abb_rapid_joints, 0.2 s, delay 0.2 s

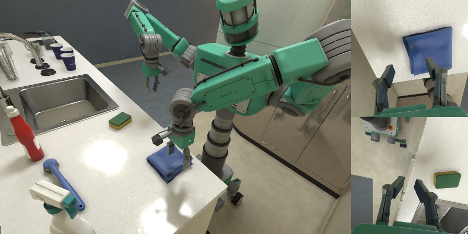R joints 141 48 59 133 -60 -77 -17, 331 -238 1058, 0 -1 -100, 100 -1 0, 24. L joints 135 13 42 102 -46 -56 54, 483 125 1001, 1 0 -100, -2 -100 0, 67. Torso joints 298. Base. Camera 794 414 1485, -56 -58 -59, -75 66 6
T_ROB_R: MoveAbsJ [140.5,47.8,58.6,133.3,-60.4,-76.5,-16.6], vmax, fine, tool0;
T_ROB_R: g_MoveTo 24.2;
T_ROB_L: MoveAbsJ [135.1,13.4,41.6,102.0,-45.6,-55.9,54.0], vmax, fine, tool0;
T_ROB_L: g_MoveTo 66.5;
Set_torso [298.0];
Set_base [0.0,0.0,0.0];

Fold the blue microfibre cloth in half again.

T_ROB_R: MoveAbsJ [140.4,47.8,58.5,133.2,-60.5,-76.5,-16.7], vmax, fine, tool0;
T_ROB_L: MoveAbsJ [145.1,18.5,41.9,114.3,-43.1,-56.5,56.8], vmax, fine, tool0;
T_ROB_L: g_MoveTo 115.6;
Set_base [0.0,0.1,0.0];
